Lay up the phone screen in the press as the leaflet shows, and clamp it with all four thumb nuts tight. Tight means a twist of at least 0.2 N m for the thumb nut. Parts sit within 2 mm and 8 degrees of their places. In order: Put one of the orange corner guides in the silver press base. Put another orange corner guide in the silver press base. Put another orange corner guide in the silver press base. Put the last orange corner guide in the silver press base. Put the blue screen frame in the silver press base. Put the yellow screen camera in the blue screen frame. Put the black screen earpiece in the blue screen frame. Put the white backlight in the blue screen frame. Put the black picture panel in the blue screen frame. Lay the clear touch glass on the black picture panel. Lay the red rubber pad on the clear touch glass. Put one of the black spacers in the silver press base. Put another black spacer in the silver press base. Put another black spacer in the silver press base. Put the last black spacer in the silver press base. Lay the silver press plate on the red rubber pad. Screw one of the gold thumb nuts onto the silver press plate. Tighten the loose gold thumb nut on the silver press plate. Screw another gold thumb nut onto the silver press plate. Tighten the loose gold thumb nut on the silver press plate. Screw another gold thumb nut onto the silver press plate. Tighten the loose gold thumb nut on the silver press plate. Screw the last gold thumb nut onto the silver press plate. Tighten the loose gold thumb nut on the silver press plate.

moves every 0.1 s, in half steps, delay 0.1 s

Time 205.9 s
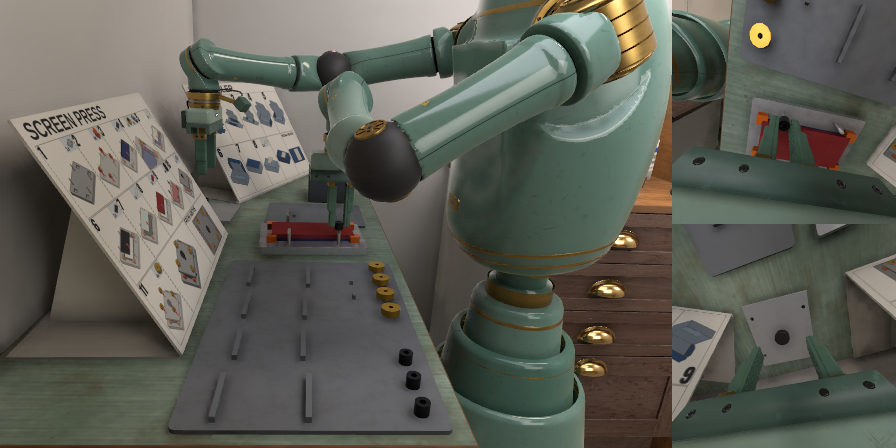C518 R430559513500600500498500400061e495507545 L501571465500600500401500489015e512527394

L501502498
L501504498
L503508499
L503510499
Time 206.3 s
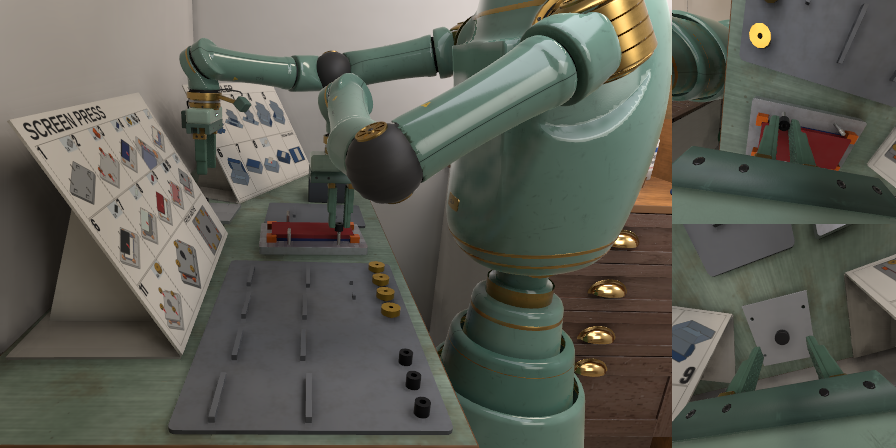C518 R430559513500600500498500400061e495507545 L501571465500600500401500489015e512528394

L502512501
L502514501
L500516500
L501516498
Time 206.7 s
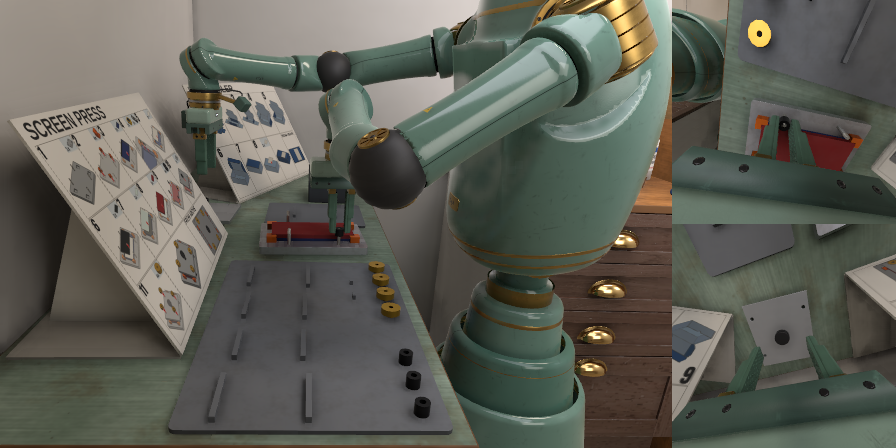C518 R430559513500600500498500400061e495507545 L502574465500600500401500489015e513530394

L501512498e511514502
L500508500
hold
hold
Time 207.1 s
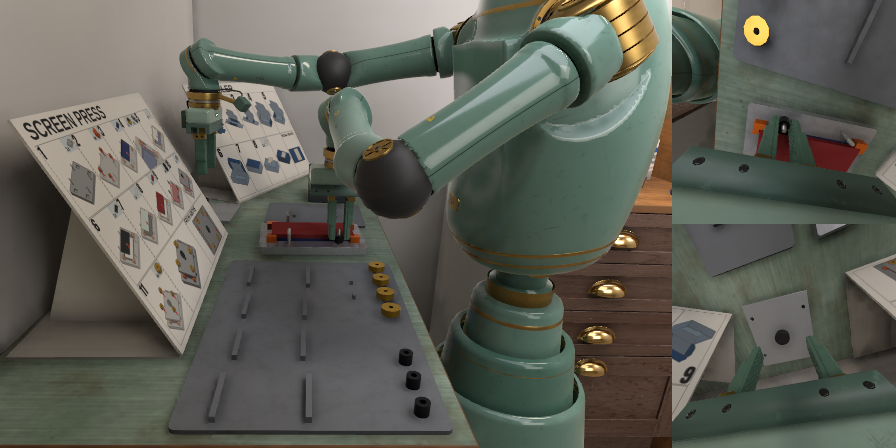C518 R430559513500600500498500400061e495507545 L501577465500600500401500489015e515533395

hold
L501500498500500500506
hold
hold
L502498501
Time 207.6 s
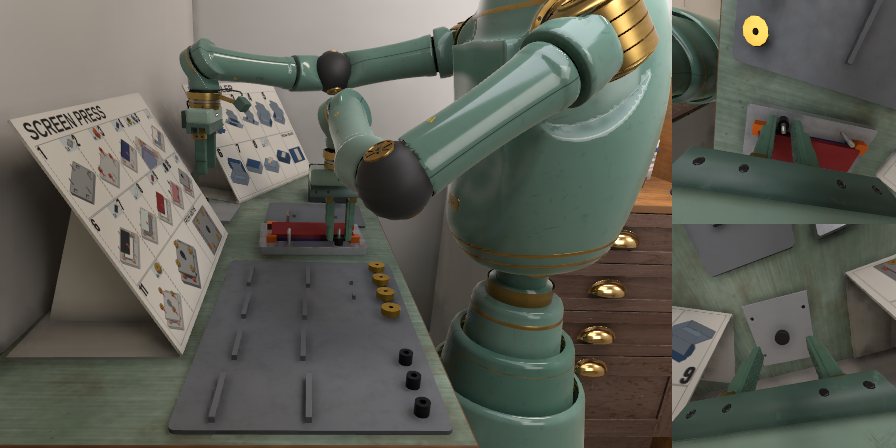C518 R430559513500600500498500400061e495507545 L501577465500600500401500489021e515533394

hold
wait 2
L500490500
L500478500
L500466500
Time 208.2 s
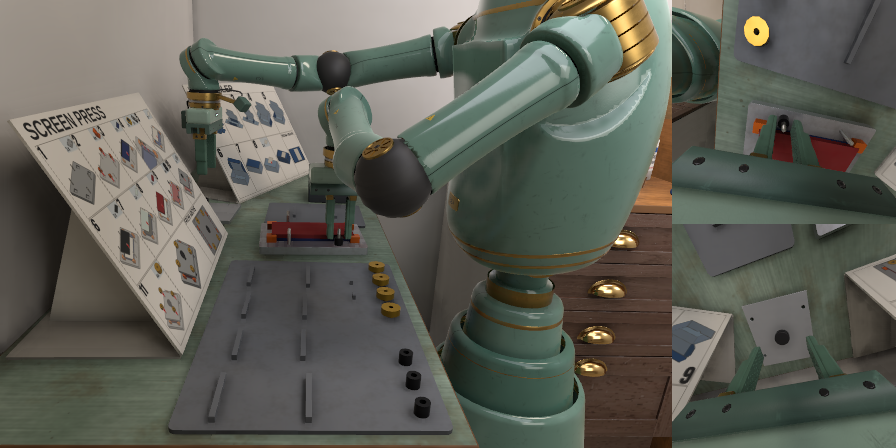C518 R430559513500600500498500400061e495507545 L501576465500600500401500489021e515532395

L502458494500500500504
L507462464
L516470434e512480436
L522482414e530488419
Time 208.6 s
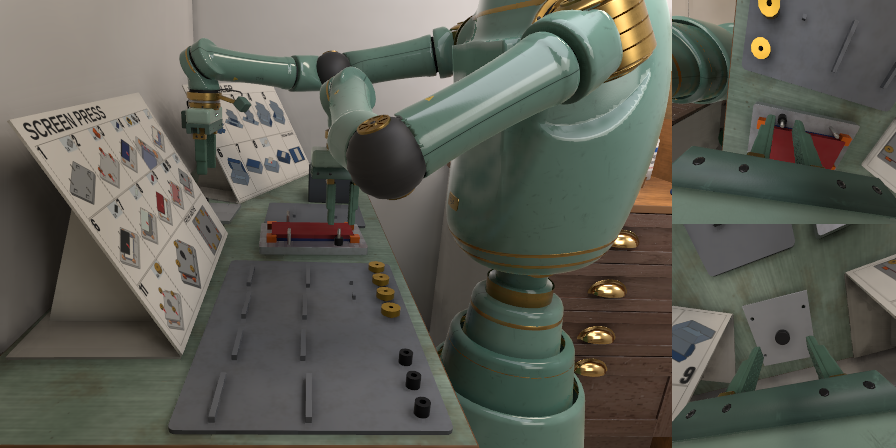C518 R430559513500600500498500400061e495507545 L502568460500600500401500489025e512526391

L526492404e546492410
L527498400498502499500e558492407
L528502398498502499505e568492411
L526504397498502499500e578490413
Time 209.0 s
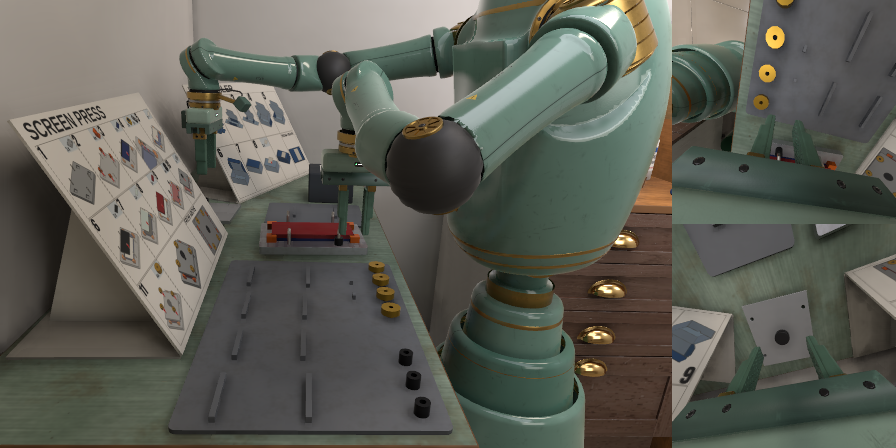C518 R430559513500600500498500400061e495507545 L507566439499600501401499490025e521524372

L523504398498502499497e584484419
L521504401498502499500
L520502402498504499500
L521502401
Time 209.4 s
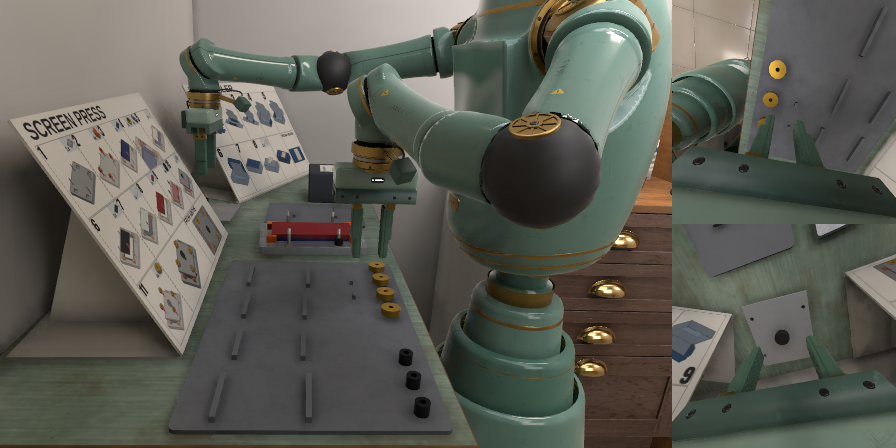C518 R430559513500600500498500400061e495507545 L512567417500600500400500492028e540520353

L524502400500502500500
L523500402500502500500
L519500404
L517504407499502502500
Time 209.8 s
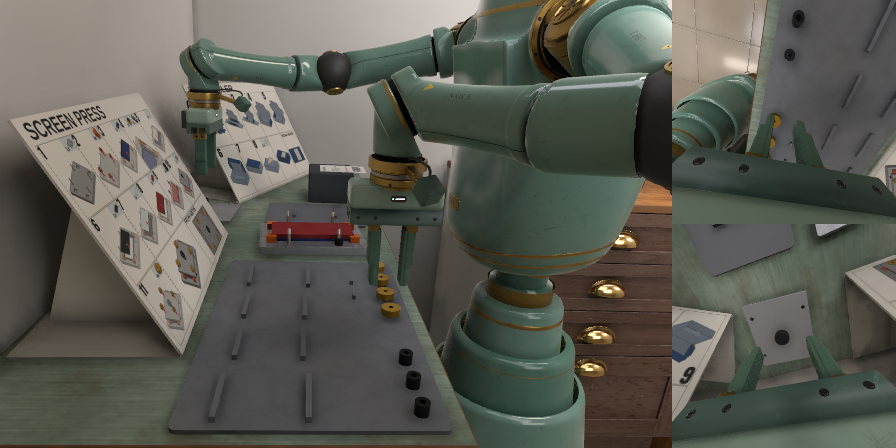C518 R430559513500600500498500400061e495507545 L517567396500600501400500494028e560508341

L518512416
L516526436498502499500
L511538459
L506540477500500500500
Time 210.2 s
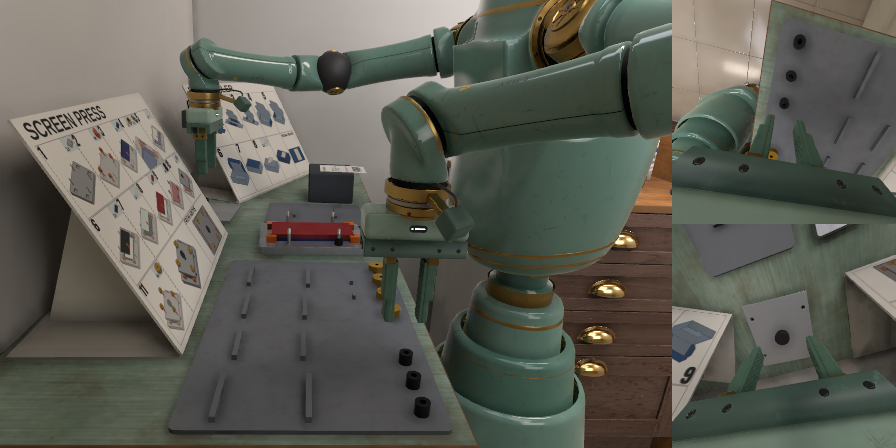C518 R430559513500600500498500400061e495507545 L520572379500600500400500495028e573494337

L503534488
L502526497
L502522501
L500516500
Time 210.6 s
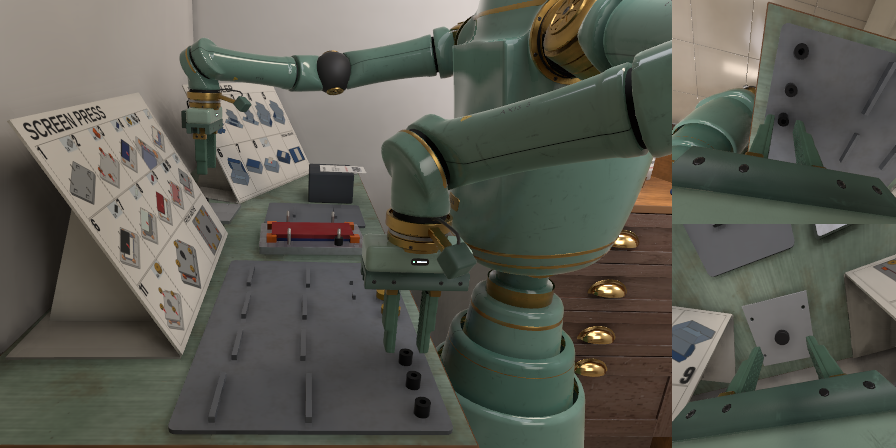C518 R430559513500600500498500400061e495507545 L520579377500600500400500495028e573495337

L499508497
hold
L502500501
hold
hold
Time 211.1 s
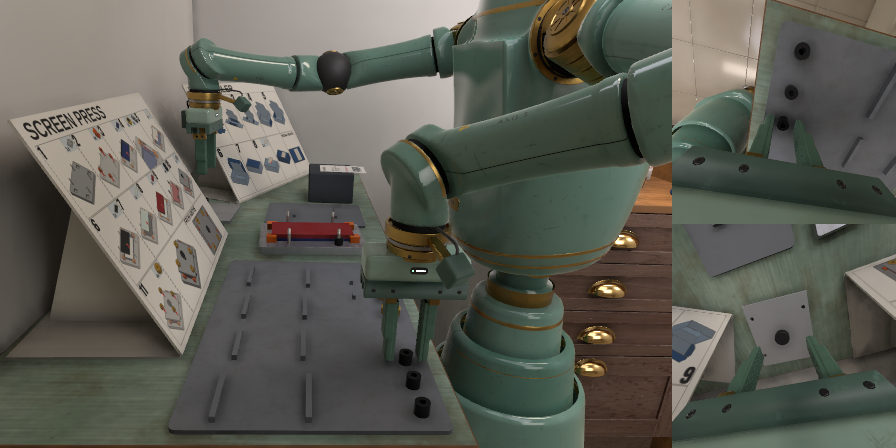C518 R430559513500600500498500400061e495507545 L520581377500600500400500495028e573496337

L500500500500500500497
hold
hold
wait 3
L502498501500500500497
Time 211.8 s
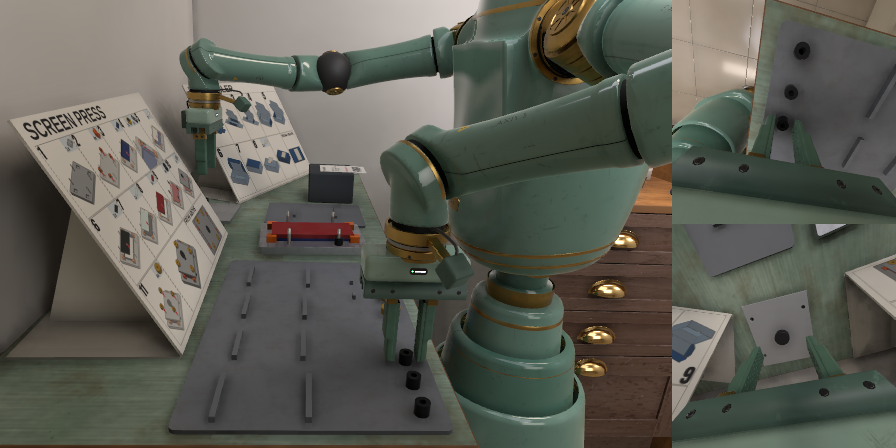C518 R430559513500600500498500400061e495507545 L520581377500600500400500495025e573496337

hold
L500498500500500500497
hold
L500500500500500500497
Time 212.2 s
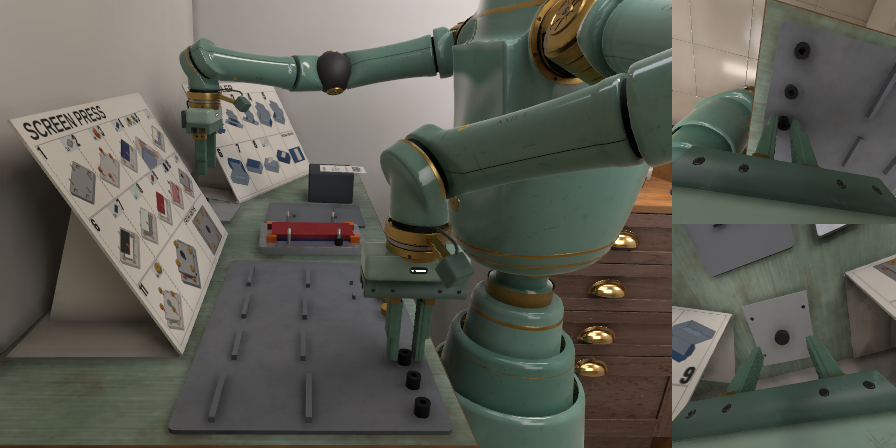C518 R430559513500600500498500400061e495507545 L520580377500600500400500495019e573496337

hold
L502500501500500500497
hold
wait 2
L503488499
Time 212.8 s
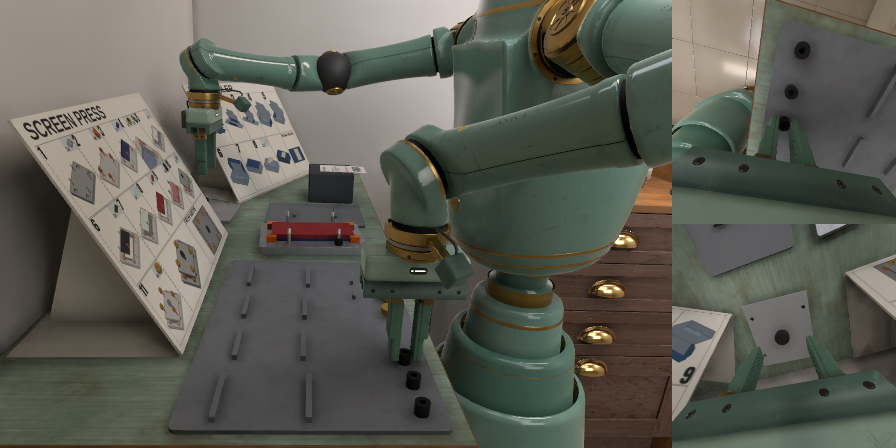C518 R430559513500600500498500400061e495507545 L520581377500600500400500495015e572496337

L501472503
L489452519
L480440537
L472444556
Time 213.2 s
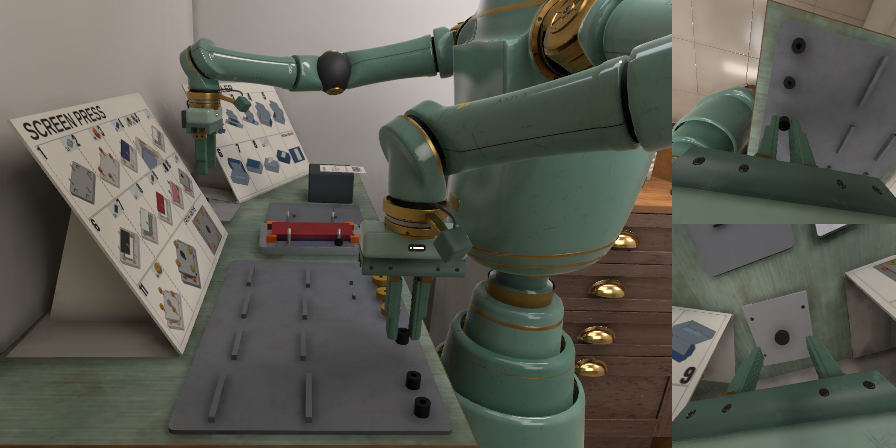C518 R430559513500600500498500400061e495507545 L519573380500600500400500495015e573495337

L465456570
L460474584500498500500
L457488592
L456496591500498500500
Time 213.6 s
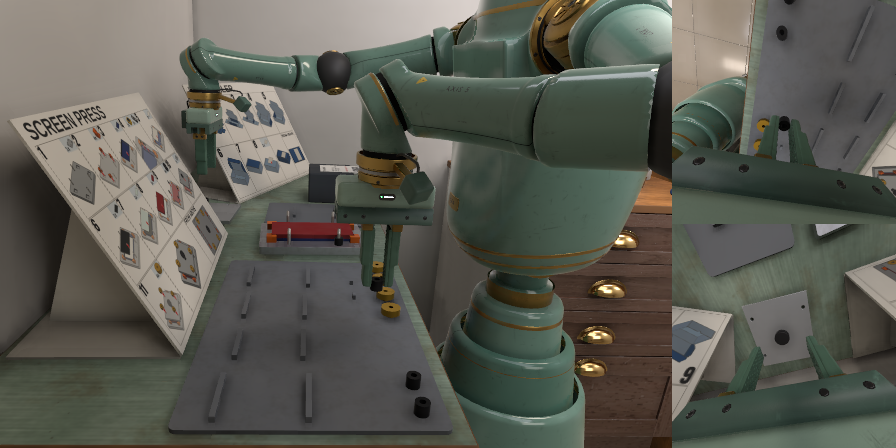C518 R430559513500600500498500400061e495507545 L511565396500600500400500494015e561507340

L457496589
L461498590500498500500
L465498592
L462500592500498500500
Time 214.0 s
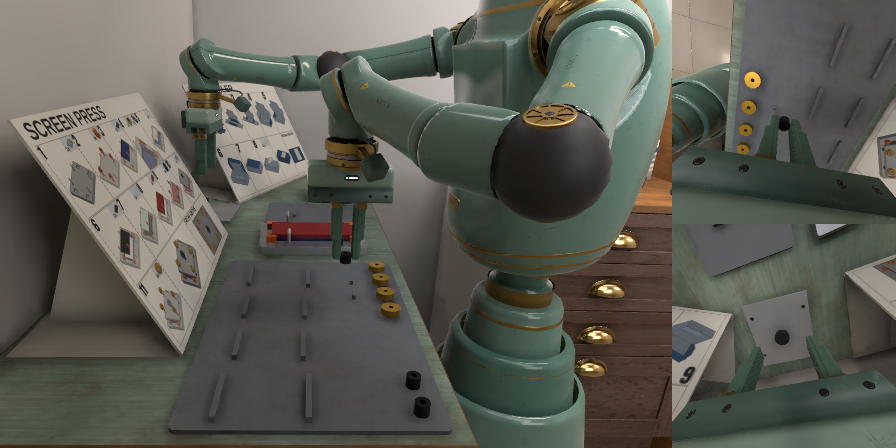C518 R430559513500600500498500400061e495507545 L502565415500600500400500492015e541518352

L460500591
L460496589501498503500
L460494589501498503500
L457496589502498501500e444508583
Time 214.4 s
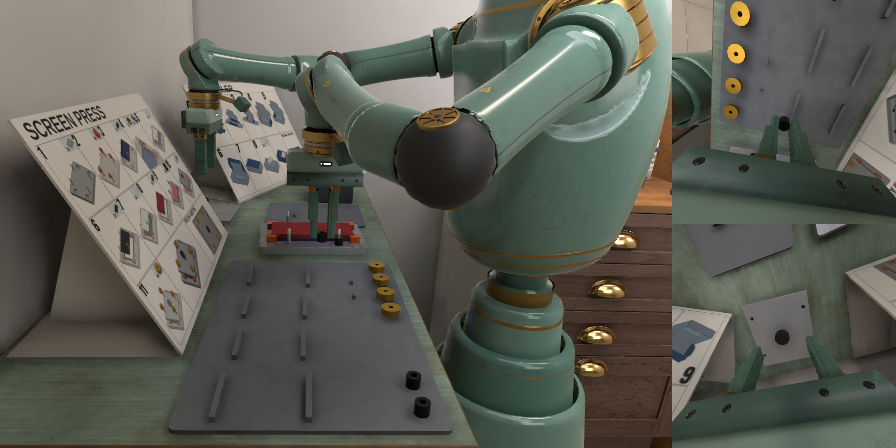C518 R430559513500600500498500400061e495507545 L493565435500600499400500491015e523521368

L455498588502498501500e452510586
L455500585502498501500e459506586
L458502580502498501500e468504580
L469510561e482510563
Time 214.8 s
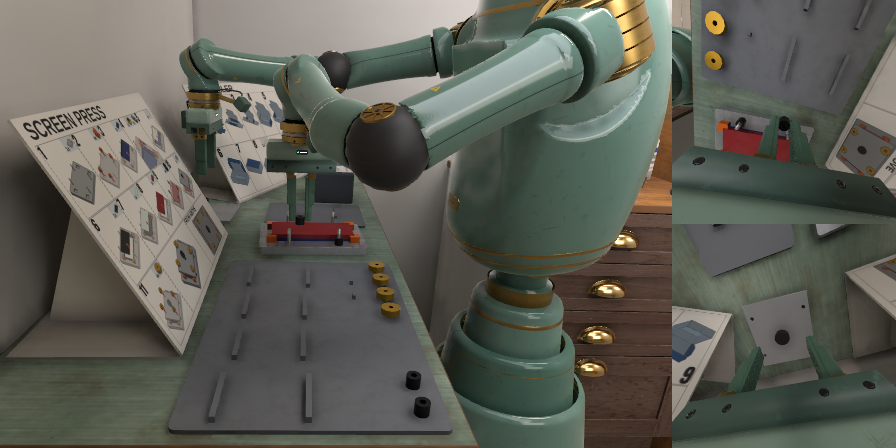C518 R430559513500600500498500400061e495507545 L483565454501600499401500490015e512522387

L481518538
L491520520
L497518508
L499510502
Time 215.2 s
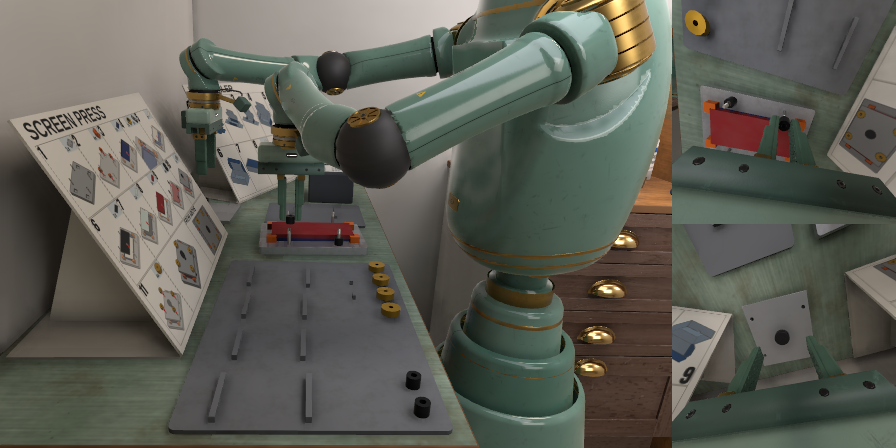C518 R430559513500600500498500400061e495507545 L479568462500600500401500489015e509524397

L500504500
L500502500
hold
hold
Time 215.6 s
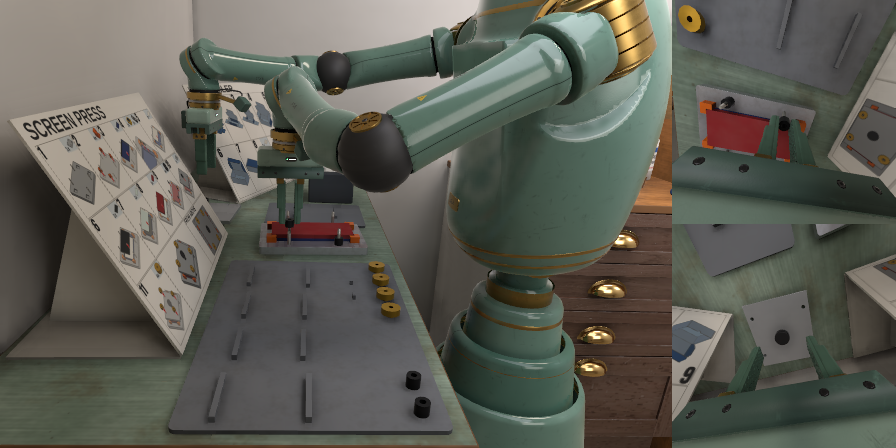C518 R430559513500600500498500400061e495507545 L479569462500600500401500489015e510525398

hold
L502500501
L502504501
L502506501
L502504501
L500504500
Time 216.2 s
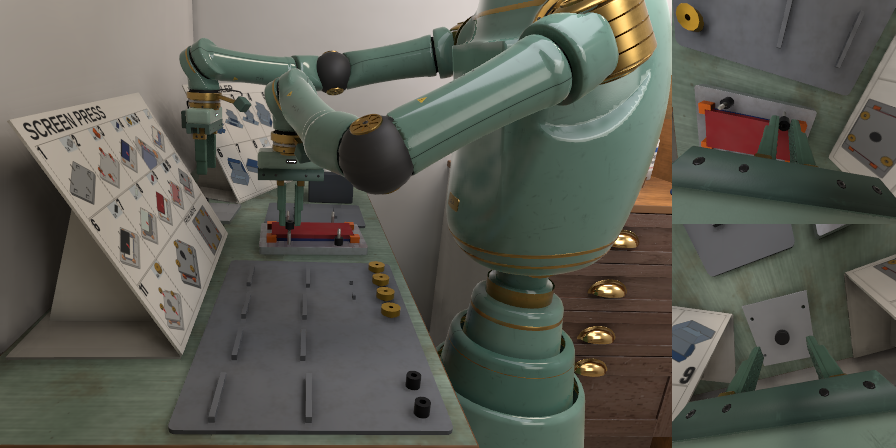C518 R430559513500600500498500400061e495507545 L479570463500600500401500489015e510526398

hold
L501500498
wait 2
L500504500
L500508500
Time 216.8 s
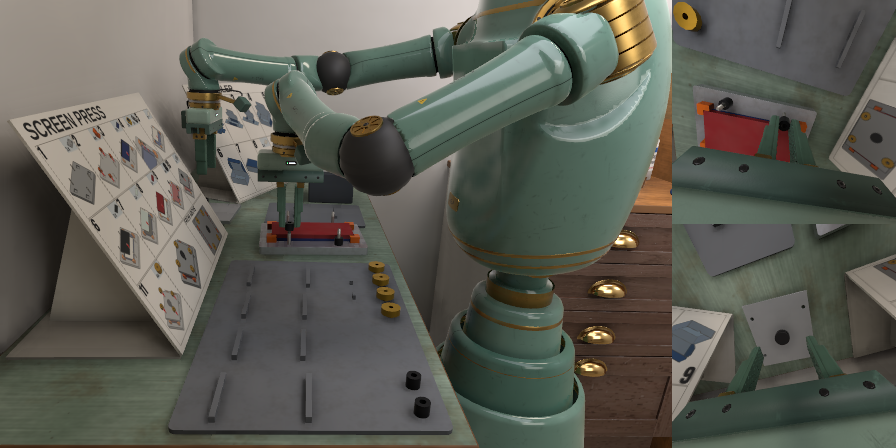C518 R430559513500600500498500400061e495507545 L479571462500600500401500489015e510526398

L502512501
L502518501
L502520501
L502518501
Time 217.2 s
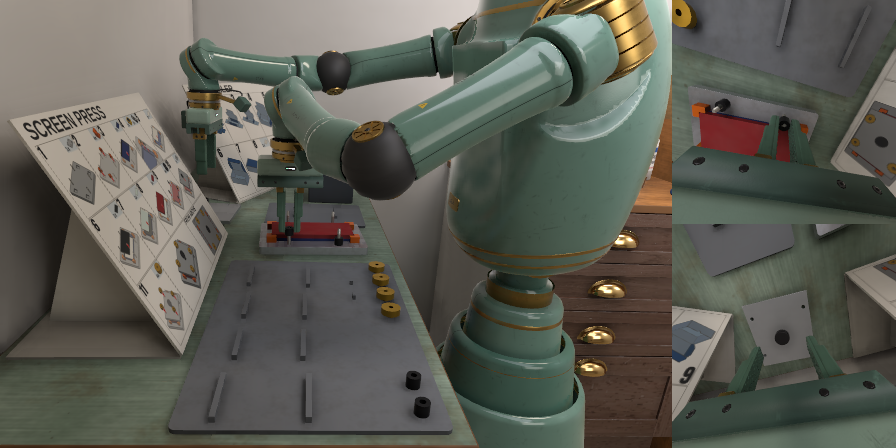C518 R430559513500600500498500400061e495507545 L479574463500600500401500489015e511528398

L502514501
L501510498
hold
hold
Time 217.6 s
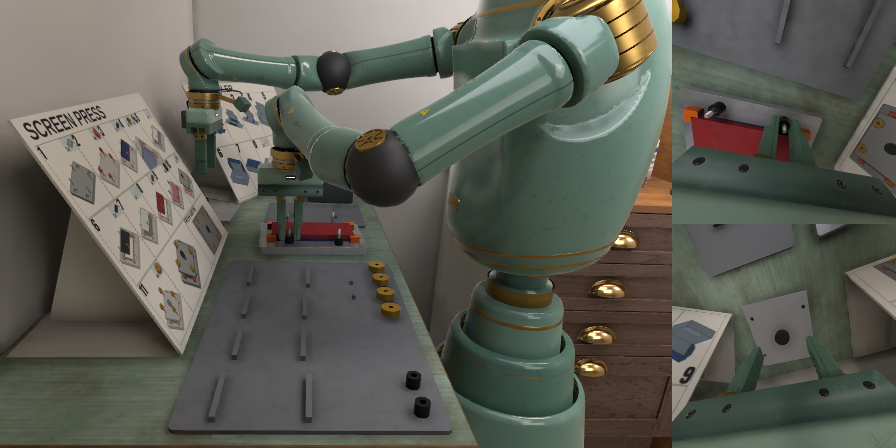C518 R430559513500600500498500400061e495507545 L479577463500600500401500489015e512530399

hold
L500498500500500500506
hold
hold
hold
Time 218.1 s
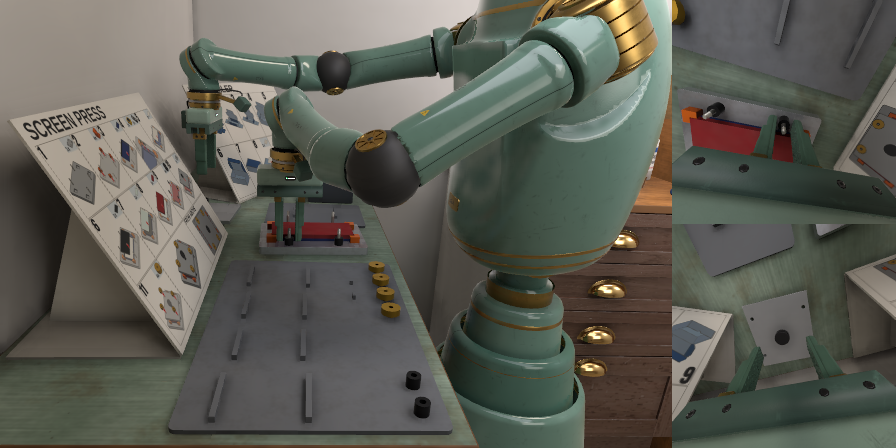C518 R430559513500600500498500400061e495507545 L479577462500600500401500489021e512530399

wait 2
L502488501
L502476501
L501466498
L503460492500500500503
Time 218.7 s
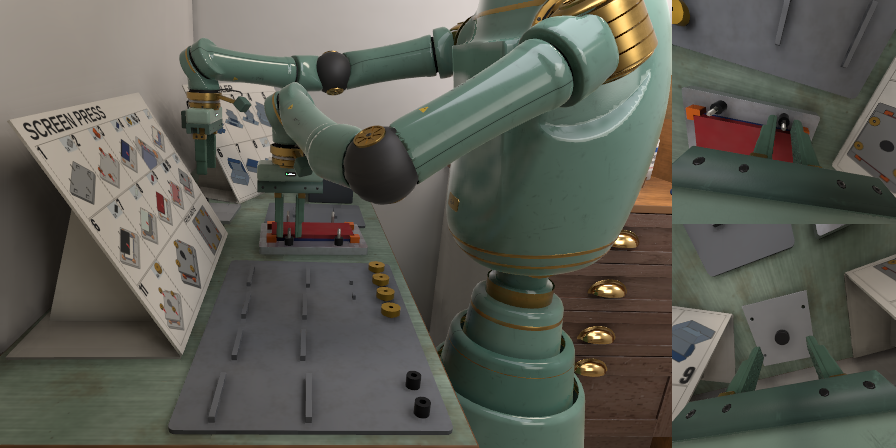C518 R430559513500600500498500400061e495507545 L479575463500600500401500489021e512529398

L515462471e500482468
L527470446500500500503
L536482425
L540490416
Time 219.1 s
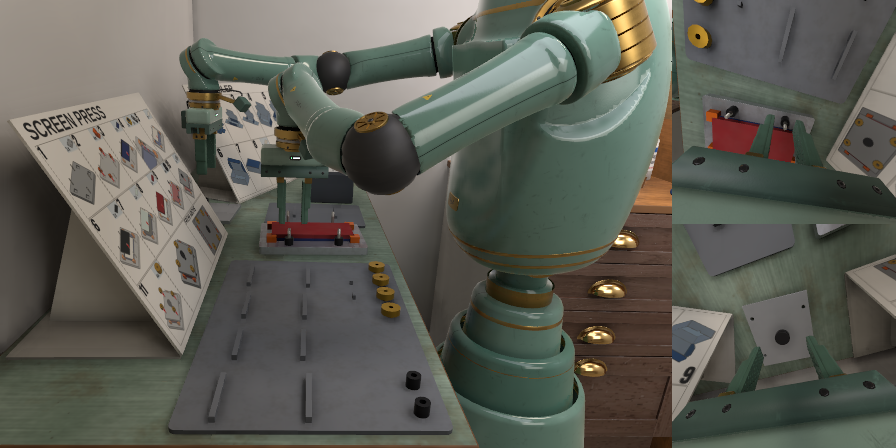C518 R430559513500600500498500400061e495507545 L482567456499600500401499489027e511525391

L542498410
L542502405499502497500e554500416
L542502405e562500419
L543502408498502499500e566494424
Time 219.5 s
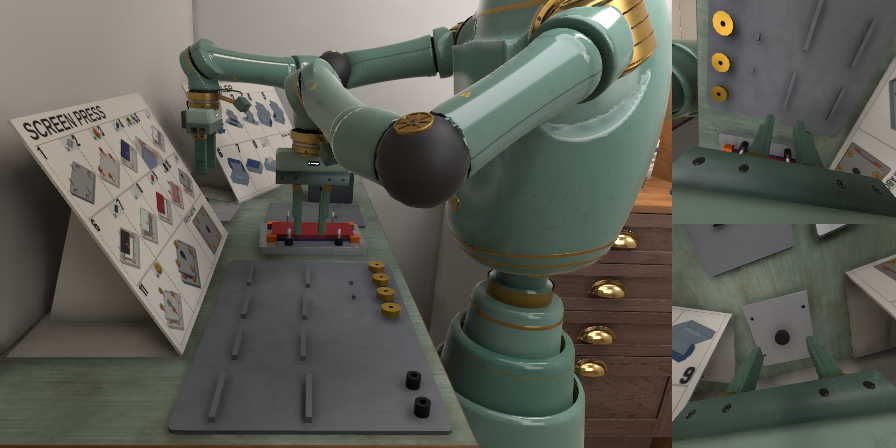C518 R430559513500600500498500400061e495507545 L490566437499600501401499490027e521523372

L543502408498502499500e572488426
L544502407498502499500
L540502409498502499500
L538502412
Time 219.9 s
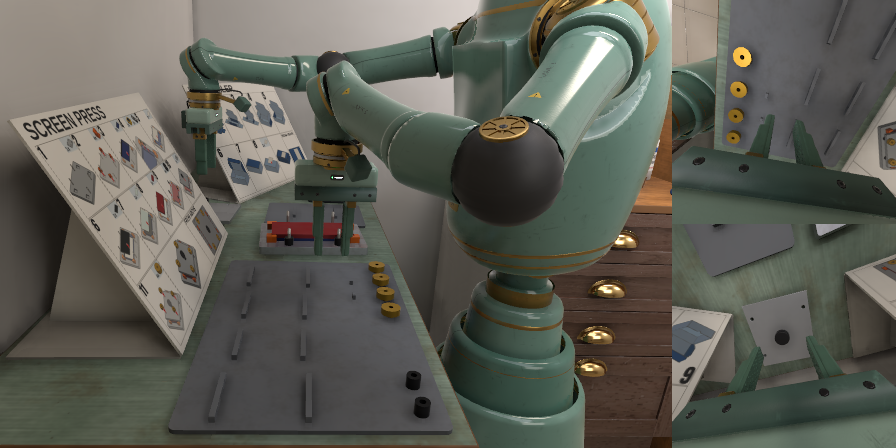C518 R430559513500600500498500400061e495507545 L499567417499600500400499491027e536521356

L538502412500502500500
L538502412
L539502413498502499500
L540500411498502499500
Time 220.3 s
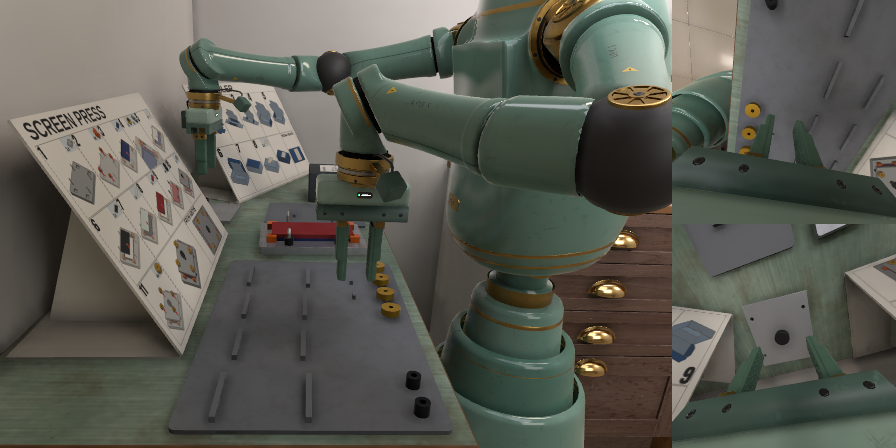C518 R430559513500600500498500400061e495507545 L507567398499600501400499492027e555512343

L538498412500502500500
L535500415500502500500
L534508421
L531516429500502500500
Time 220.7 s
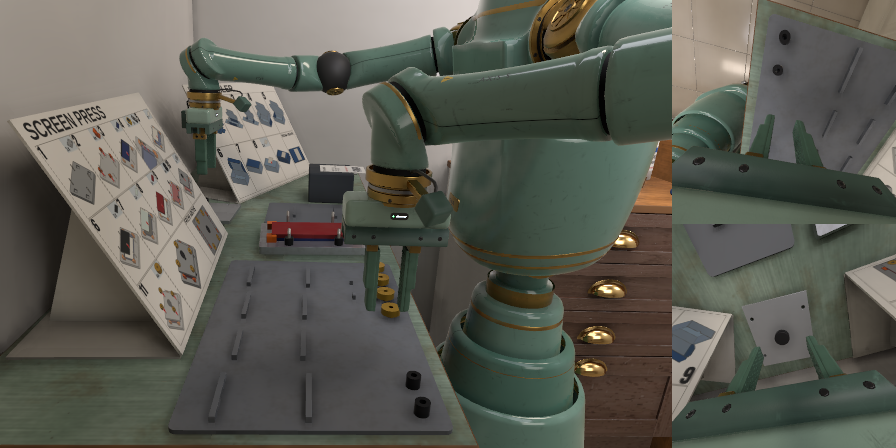C518 R430559513500600500498500400061e495507545 L515567379499600500400500494027e571495337

L525526449
L518532469
L512534482
L509532490
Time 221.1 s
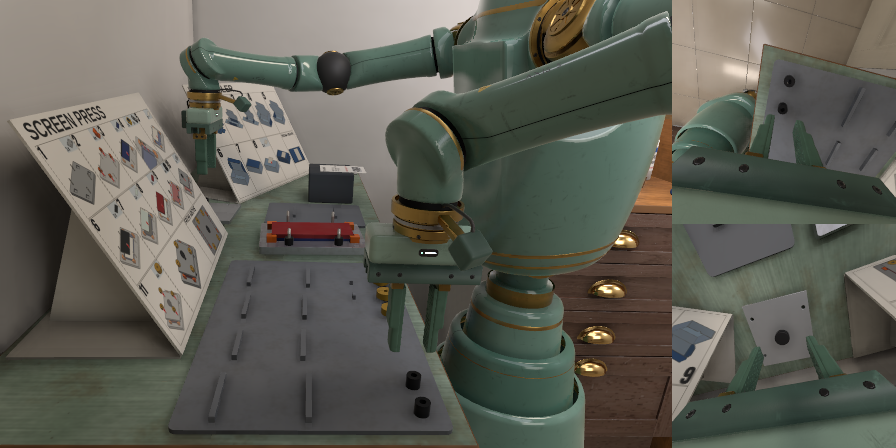C518 R430559513500600500498500400061e495507545 L520573367499600500400499495027e577486336

L502526497
L500520500
L499514502
L499510502
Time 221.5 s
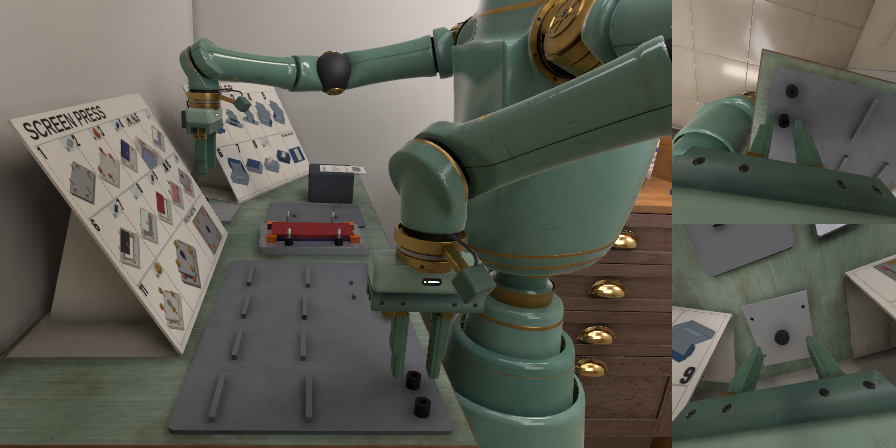C518 R430559513500600500498500400061e495507545 L521579366500600500400500495027e577488336

hold
L502500501
L502500501
hold
L500500500500500500497
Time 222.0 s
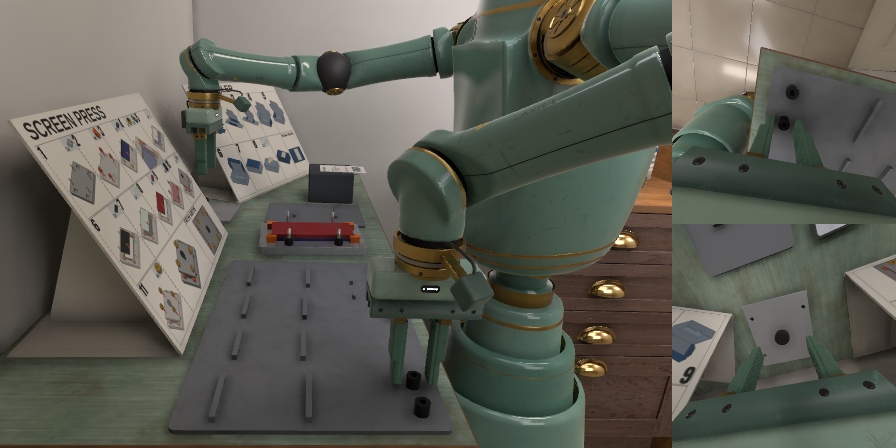C518 R430559513500600500498500400061e495507545 L521581366500600500400500495027e576489336

L500498500
L500498500500500500497
hold
L502498501500500500497
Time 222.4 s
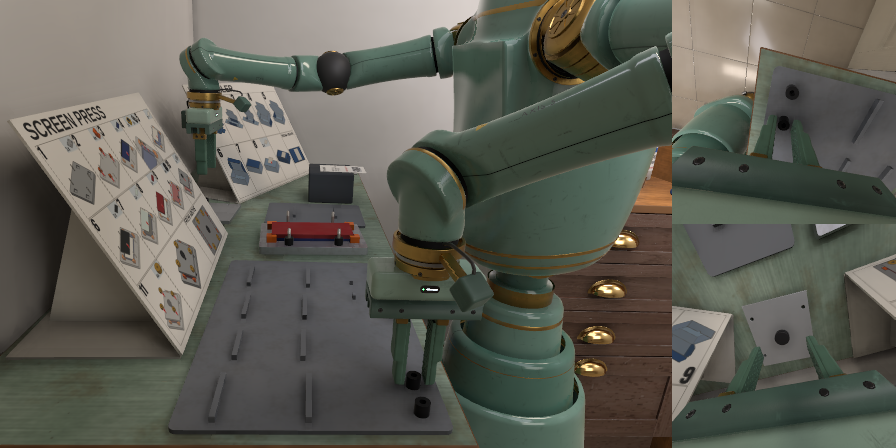C518 R430559513500600500498500400061e495507545 L521581366500600500400500495021e576489336

hold
L500500500500500500497
L500500500
L500500500500500500497
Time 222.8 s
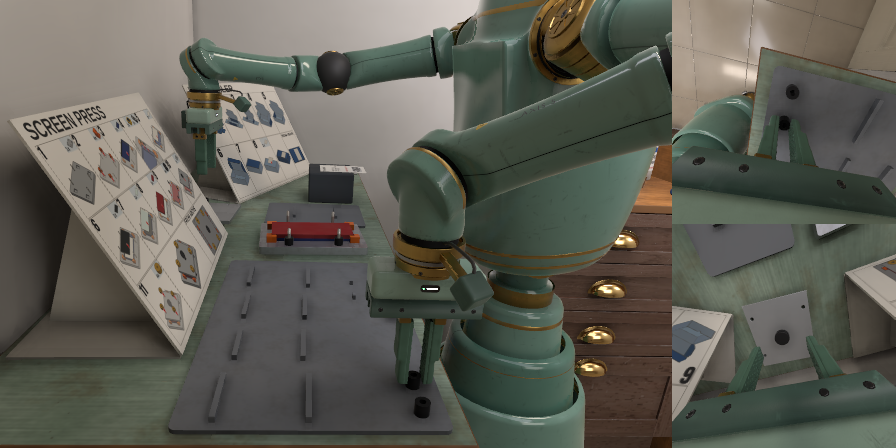C518 R430559513500600500498500400061e495507545 L521580366500600500400500495016e576489336

hold
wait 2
L502488501
L502472504
L498452521
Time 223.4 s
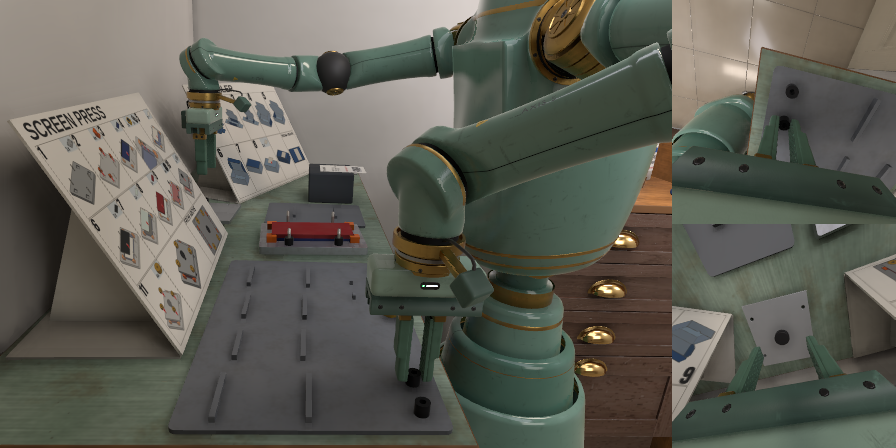C518 R430559513500600500498500400061e495507545 L521579366500600500400500495015e576489336

L494442542
L486442560
L482454577
L480474590
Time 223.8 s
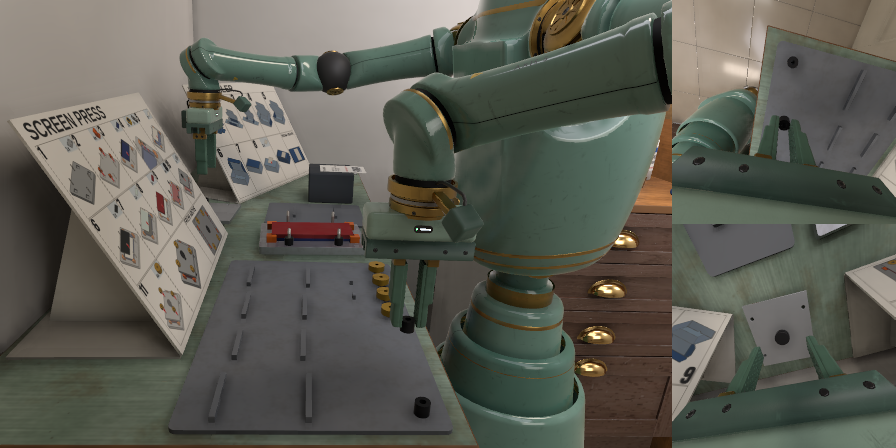C518 R430559513500600500498500400061e495507545 L519567376499600500400499495015e576488336

L481490596500498500500
L481498600
L481500603500498500500
L483498600
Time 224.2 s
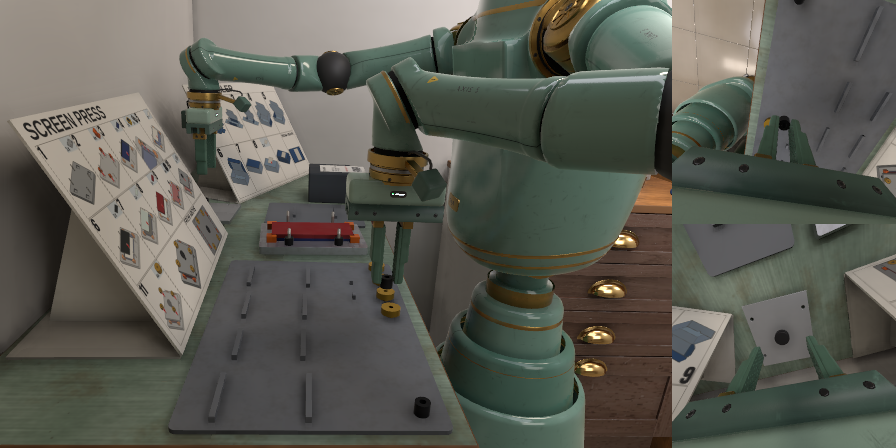C518 R430559513500600500498500400061e495507545 L515565397499600500400499494015e563507340

L487496598
L487498595500498500500
L484500595
L483500597501498498500
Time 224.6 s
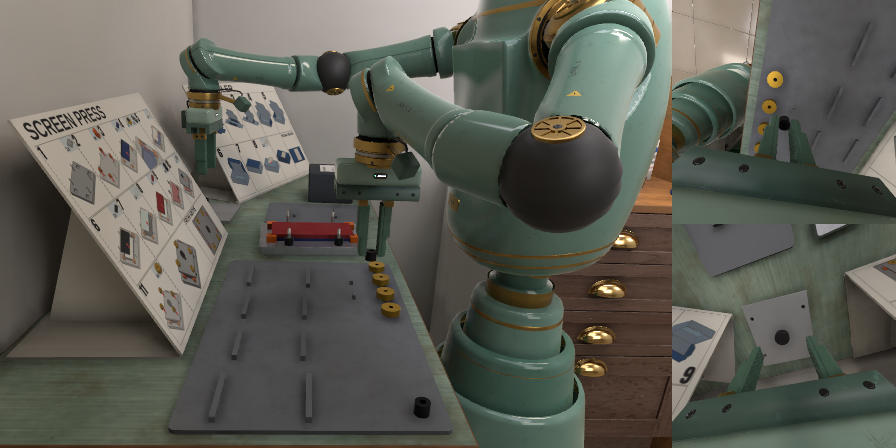C518 R430559513500600500498500400061e495507545 L511565419500600500400500493015e543520352

L483500597
L483498600502498501500
L485498601e433512588
L486498599e441510591
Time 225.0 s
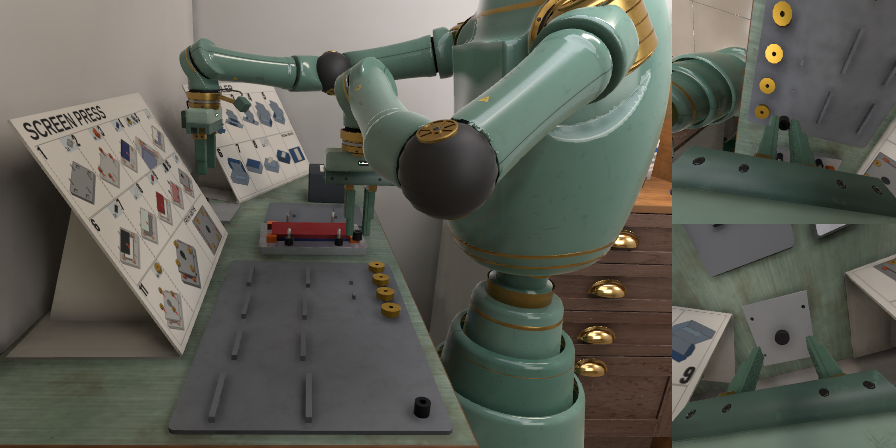C518 R430559513500600500498500400061e495507545 L508565440500600500400500491015e524524369

L486498599503498499500e448504591
L484498598e457502592
L484500598502498501500e465504595
L487500598e472504595
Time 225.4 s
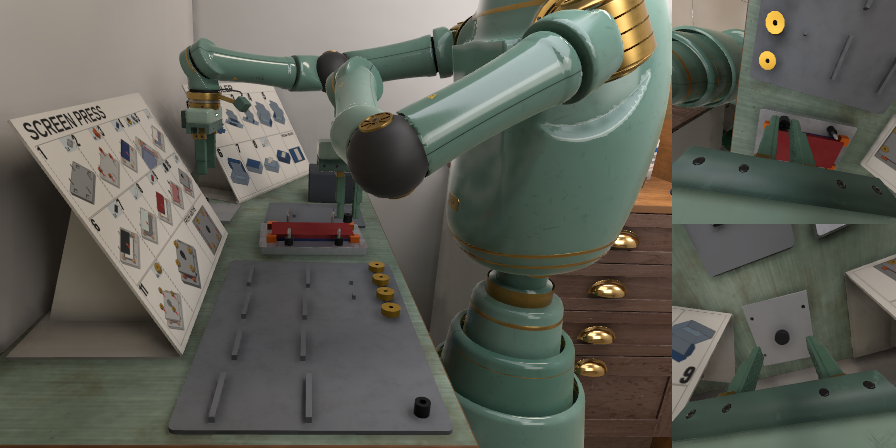C518 R430559513500600500498500400061e495507545 L504565462500600500400500490015e512525389

L487500598502498501500e481502593
L483500593e490502590
L483504585e499506584
L485512565e505512564
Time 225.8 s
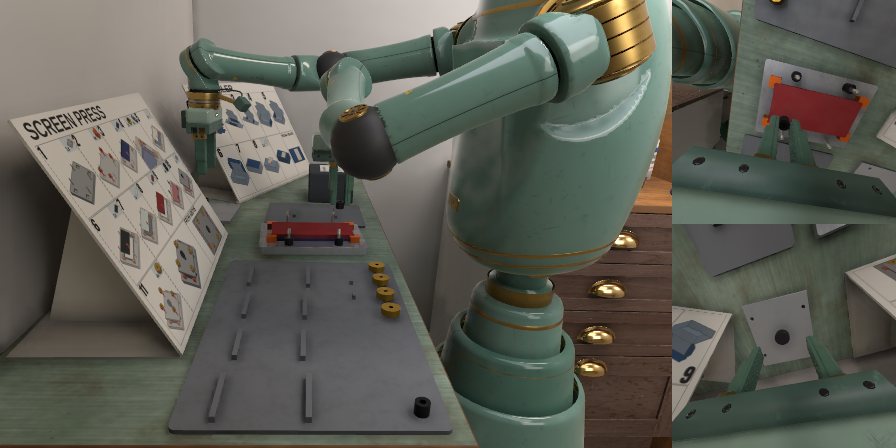C518 R430559513500600500498500400061e495507545 L501565483500600499401500489015e507524410

L490518544e511516541
L493518522e510518521
L496516509e509516508
L498512503e506512502
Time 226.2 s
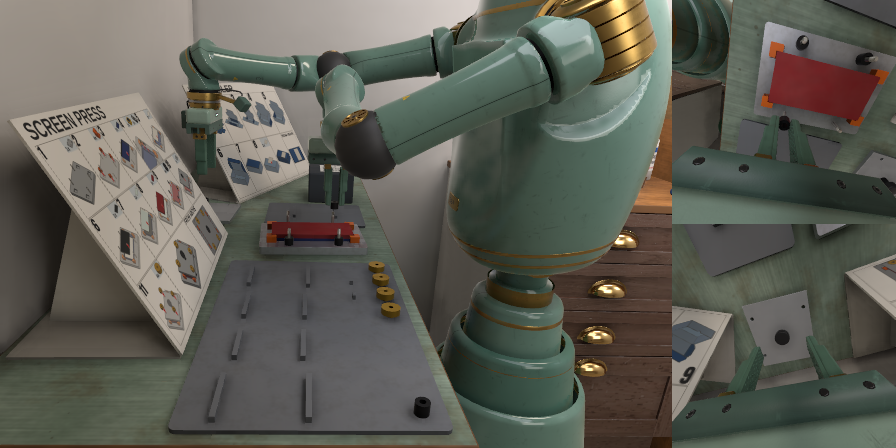C518 R430559513500600500498500400061e495507545 L499569491500600499401500489015e509527421

L500506500e506508499
L501502498
hold
hold
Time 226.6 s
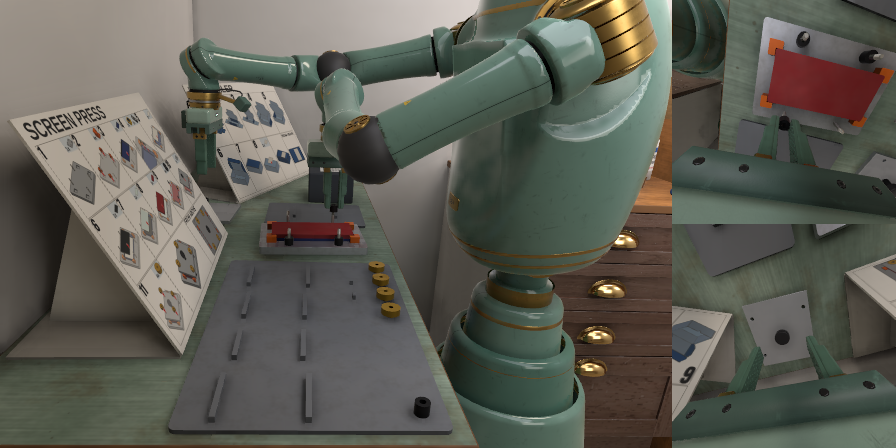C518 R430559513500600500498500400061e495507545 L499570491500600500401500489015e510529421

L500500500
L499500502
L498500503
L499502504
L502504501
hold
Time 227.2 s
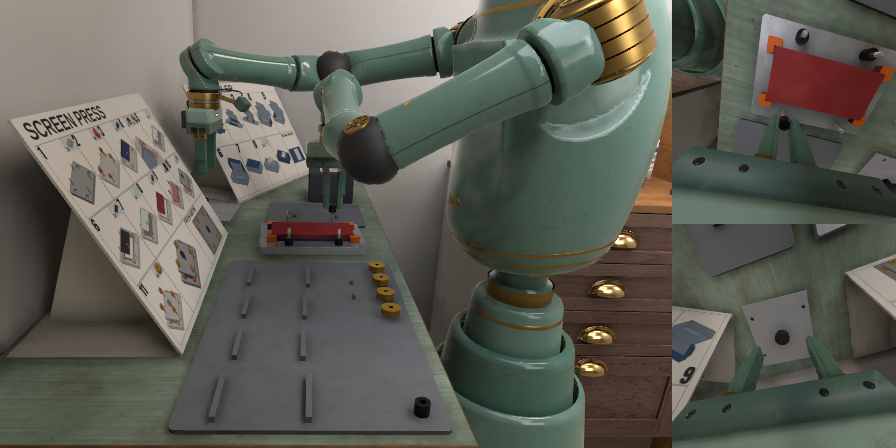C518 R430559513500600500498500400061e495507545 L498570492500600500401500489015e510529422

hold
L498500499
hold
hold
L501504498
